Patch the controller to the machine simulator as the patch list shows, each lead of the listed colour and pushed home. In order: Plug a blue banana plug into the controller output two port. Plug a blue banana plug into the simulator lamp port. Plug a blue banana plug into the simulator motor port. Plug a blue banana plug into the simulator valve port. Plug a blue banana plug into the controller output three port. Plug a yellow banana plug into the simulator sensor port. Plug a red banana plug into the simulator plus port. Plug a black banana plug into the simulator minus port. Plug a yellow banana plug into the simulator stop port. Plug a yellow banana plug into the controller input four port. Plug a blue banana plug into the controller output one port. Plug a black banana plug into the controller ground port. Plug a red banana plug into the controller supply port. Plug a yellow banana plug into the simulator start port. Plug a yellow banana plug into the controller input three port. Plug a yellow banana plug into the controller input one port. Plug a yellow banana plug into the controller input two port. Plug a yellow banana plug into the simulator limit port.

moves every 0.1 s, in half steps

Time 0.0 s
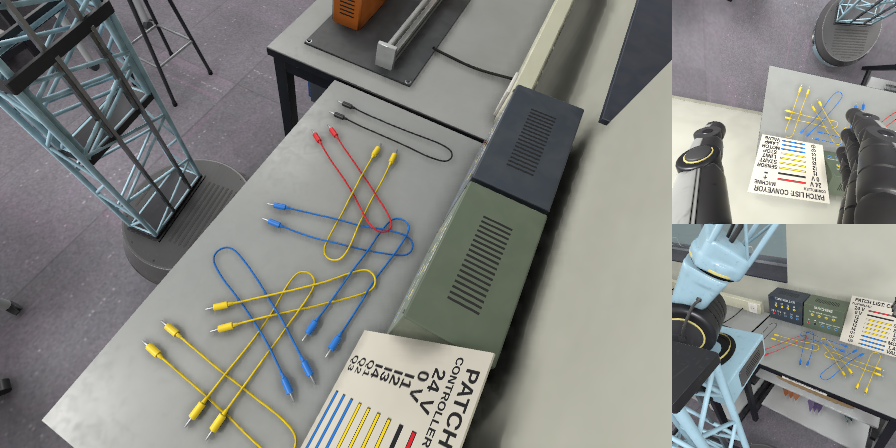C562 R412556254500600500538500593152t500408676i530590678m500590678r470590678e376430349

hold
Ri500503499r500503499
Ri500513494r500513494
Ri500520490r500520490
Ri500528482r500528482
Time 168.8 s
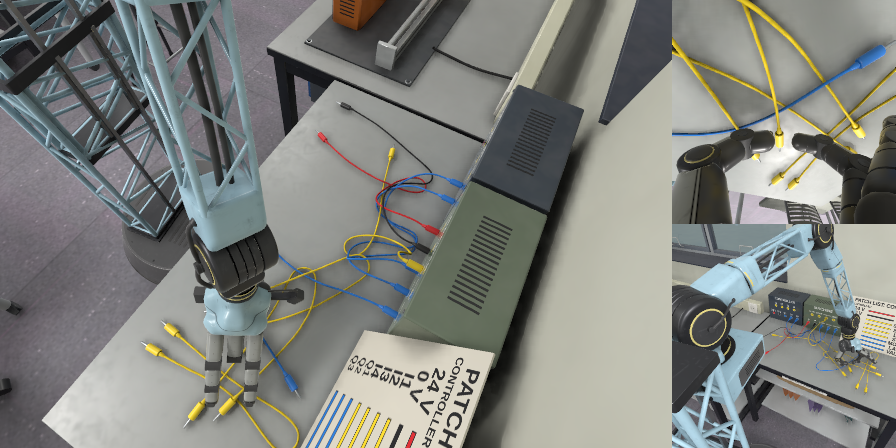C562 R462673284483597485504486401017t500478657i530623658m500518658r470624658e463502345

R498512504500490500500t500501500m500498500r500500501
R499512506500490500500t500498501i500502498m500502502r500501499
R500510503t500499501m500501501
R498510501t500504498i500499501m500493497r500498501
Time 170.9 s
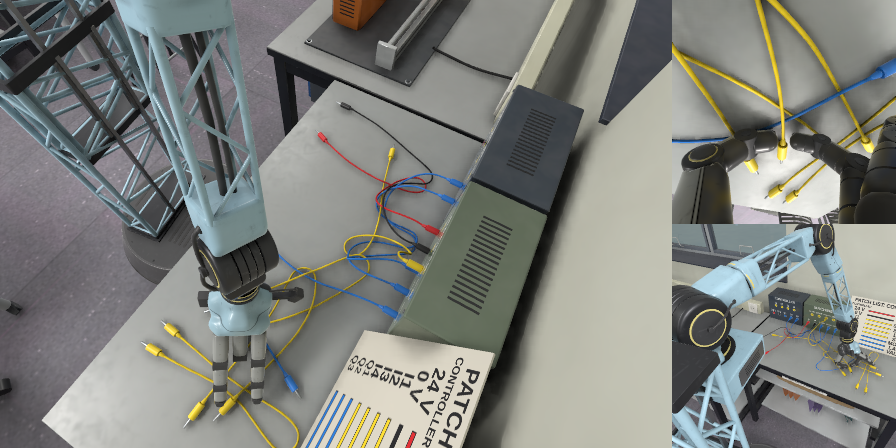C562 R462679284484598485509486401012t500481658i530625657m500516660r470625657e463507344

Rt500504500m500495500
Rt500504500m500495500
Rt500504500m500495500
Rt500504500m500495500
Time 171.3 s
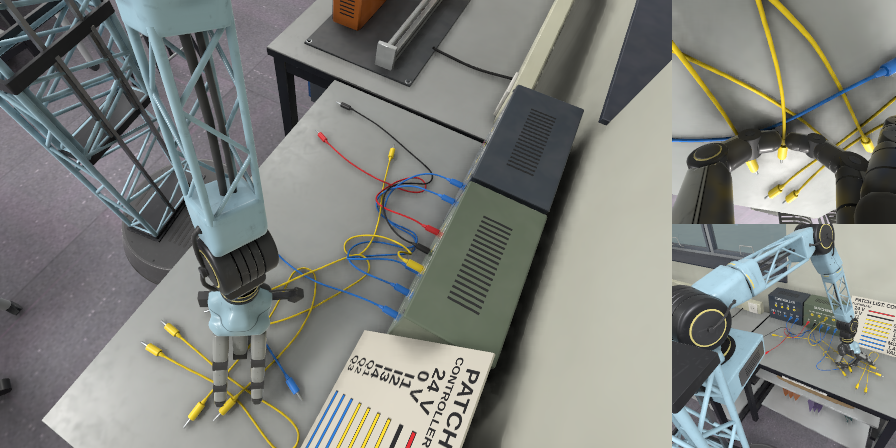C562 R462679284484598485509486401002t500485658i530625657m500510660r470625657e463507344

Rt500504500m500495500
Rt500505500m500495500
Rt500505499m500494499
Rt500502498m500496498
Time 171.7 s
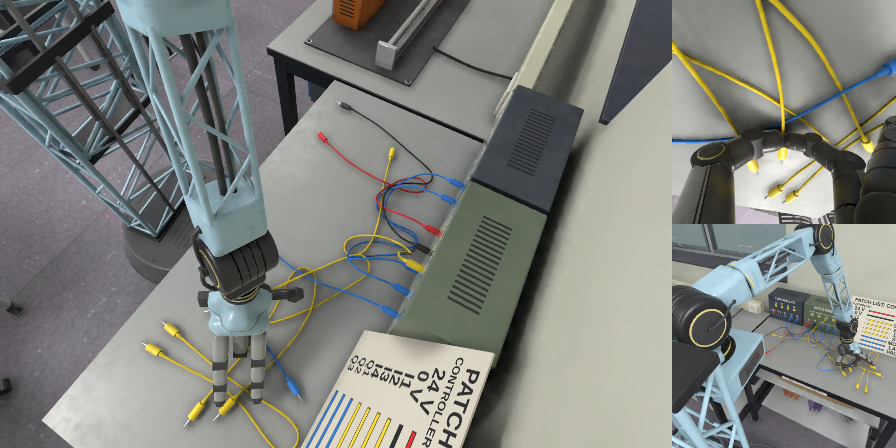C562 R462679284484598485509486401000t500488659i530625657m500508661r470625657e463507344

R500500500t500508495i500497503m500487492r500495504
R500496500t500513491i500493506m500480486r500493506
R500490500t500512492i500491508m500482488r500493506
R498480501t500511493i500492507m500484490r500492506
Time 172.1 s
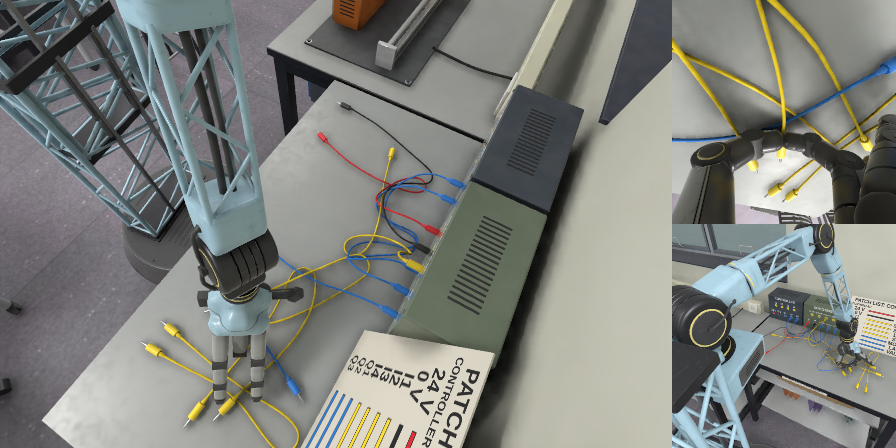C562 R462678284484597484509486401000t500488659i530619662m500507660r470619662e463506344

R500470500t500508495i500492506m500489493r500492506
R500472500i500492506r500492506
Ri500494504r500492505
R500498500m500488493r500492505
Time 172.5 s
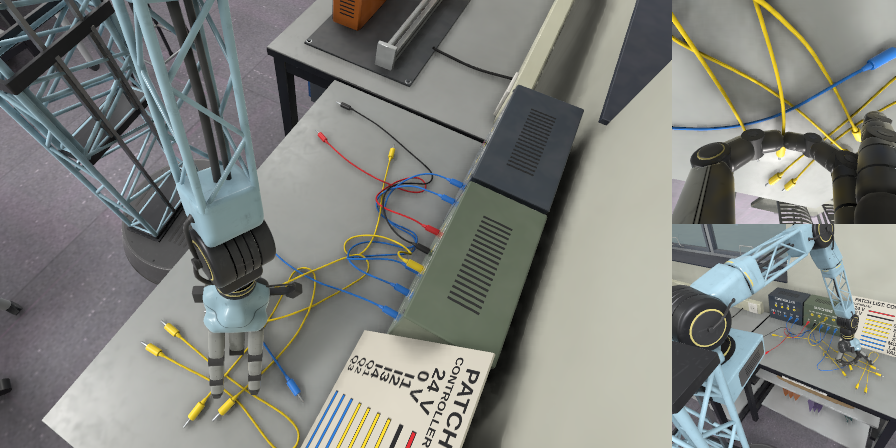C562 R462673284484597484509486401000t500488659i530609670m500507661r470610669e463501345

Rr500492505
Ri500497502r500492505
Ri500495503
Rr500497501
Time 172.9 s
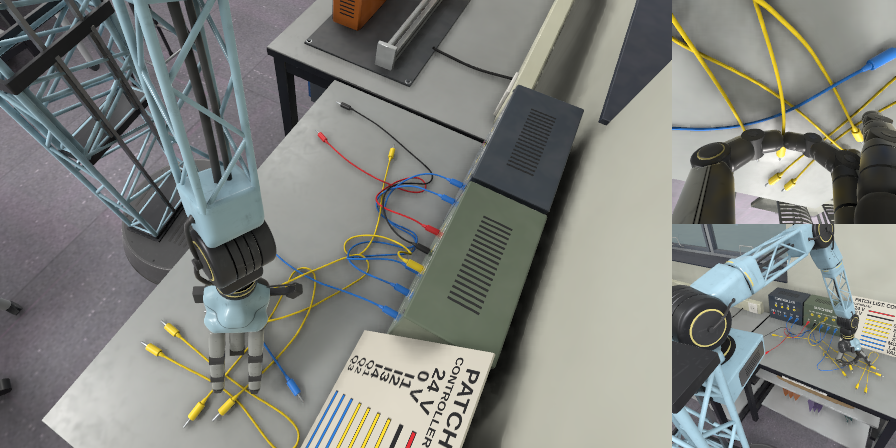C562 R462673284484597484509486401000t500488659i530606671m500507661r470600674e463502345

Ri500498501
Ri500498501r500499500
Ri500498501r500497501
Rr500496502
Ri500498501r500496502
Ri500498501
hold
Ri500498501
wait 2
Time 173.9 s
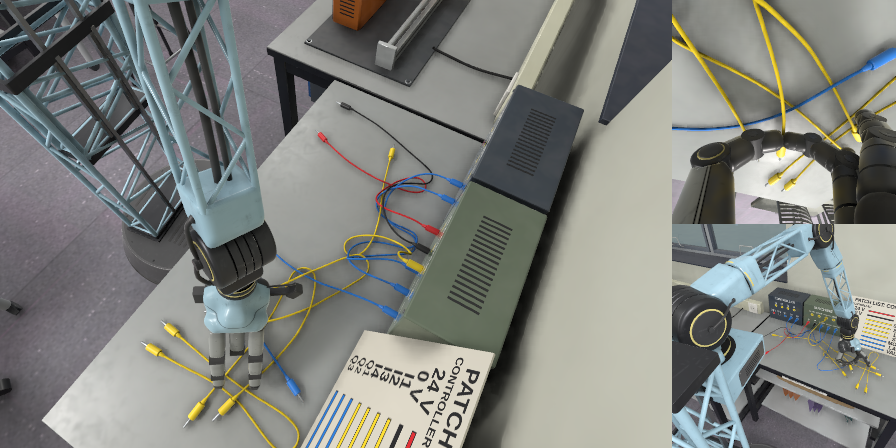C562 R462673284484597484509486401000t500488659i530600674m500507661r470595677e463502345

Ri500498500
hold
Ri500498501
Ri500497501
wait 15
R511488507500488500500
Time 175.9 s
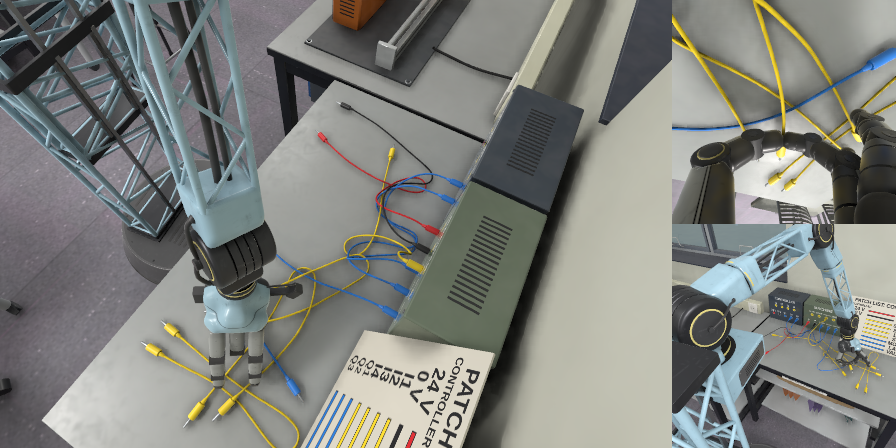C562 R462673284484597484510486402000t500488659i530595676m500507661r470595677e463502345

R521474517501476502500
R533462525500466503500m500487492
R540454534501458504500t500510494m500485491
R548448538501450504500t500511492m500483489
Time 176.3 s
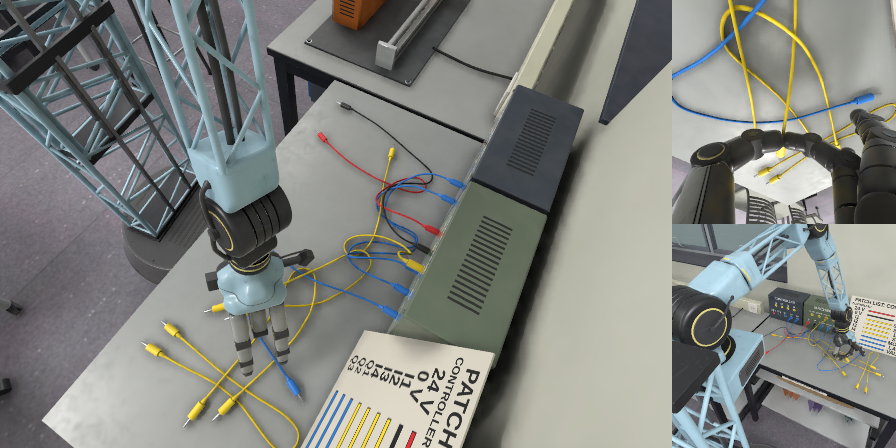C562 R470664290487597481538487409000t500488659i530595676m500507661r470595677e465493350

R550446540501446504500t500513491m500481487
R552450543501444504500t500514491m500479486
R554454542501446504500t500515490m500477484
R554458542501446504500
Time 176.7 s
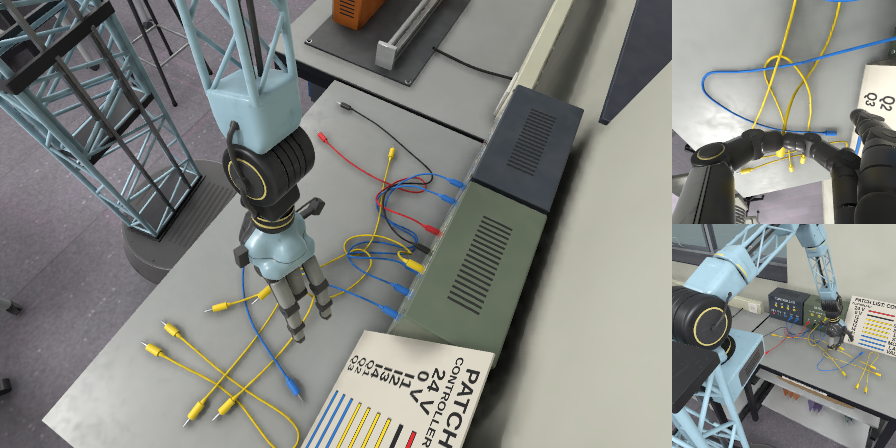C562 R482653299493597477573489433000t500488659i530595676m500507660r470595677e467482359

R553462537501446504500
R553468537501446504500
R551474539499444506500
R554478539498444504500
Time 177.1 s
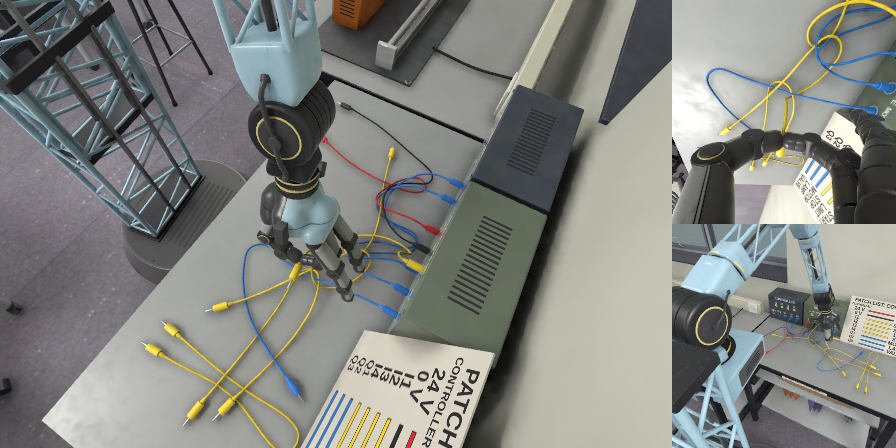C562 R494647308500597475595492470000t500488659i530595676m500507660r470595677e467475365

R555482538498446504500
R551488536498446504500
R553490535498446501500
R556494532498446501500
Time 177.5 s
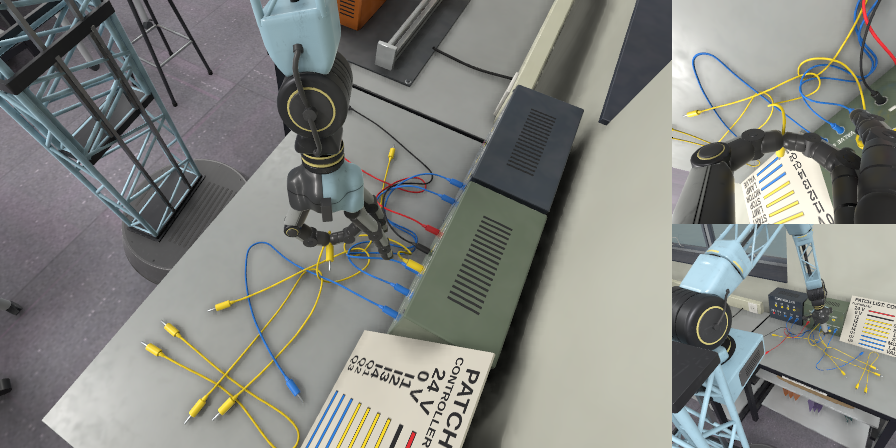C562 R506644316509596475599494511000t500488659i530595676m500507660r470595677e468472368

R555496530497446502500
R556502529497446502500
R558504525496444501500
R556506519497444500500
